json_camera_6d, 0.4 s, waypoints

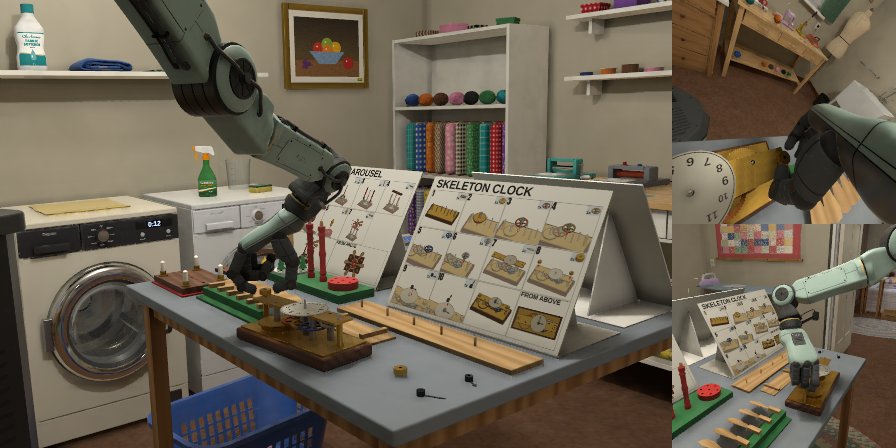R -132 132 1299, 4 99 16, -100 2 9, 15, tips 22 32 128, 23 81 130, 8 53 89, -13 49 80. Base. Camera 415, -3 -99 -16
{"arm": {"position": [-0.132, 0.132, 1.299], "rotation": [-0.086, 0.166, -0.982, -0.996, 0.021, 0.091], "gripper": 0.015, "thumb": [0.022, 0.032, 0.128], "index": [0.023, 0.081, 0.130], "middle": [0.008, 0.053, 0.089], "ring": [-0.013, 0.049, 0.080]}, "base": [0.000, 0.000, 0.000]}

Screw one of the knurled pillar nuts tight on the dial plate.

{"arm": {"position": [-0.132, 0.133, 1.299], "rotation": [-0.088, 0.165, -0.982, -0.995, 0.022, 0.092], "gripper": 0.009, "thumb": [0.022, 0.033, 0.129], "index": [0.023, 0.073, 0.130], "middle": [0.008, 0.053, 0.089], "ring": [-0.013, 0.049, 0.079]}, "base": [0.000, 0.000, 0.000]}
